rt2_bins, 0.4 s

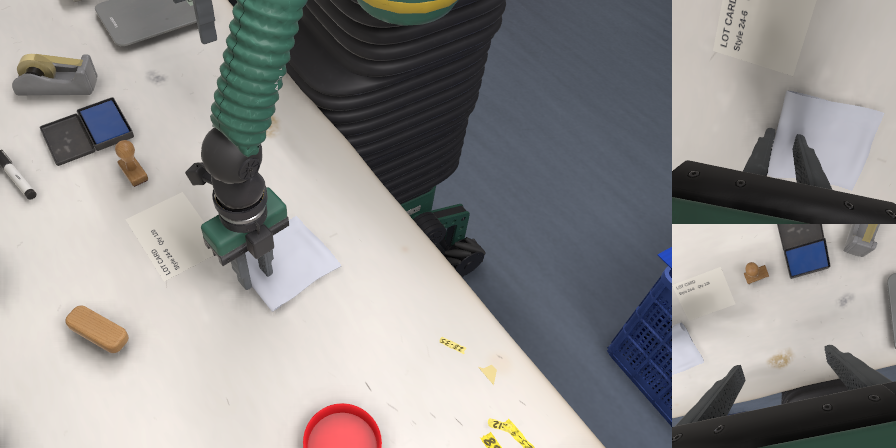R 374 73 247, 0 0 -100, 0 -100 0, 110. L 451 416 25, 0 0 -100, -99 -17 0, 27. Camera 598 934 837, -29 -53 -80, -87 49 0

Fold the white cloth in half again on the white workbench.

0 128 128 128 128 128 128 0 128 128 119 128 128 128 192
